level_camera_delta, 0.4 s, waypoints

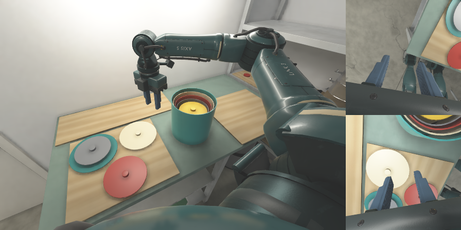R -75 322 424, 0 100 0, 79 0 -61, 39. L -448 245 80, 0 100 0, 82 0 57, 50. Base. Head -35 42. Camera 527, 0 67 74, 100 0 0

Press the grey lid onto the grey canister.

R370554454500463500500 B500500500
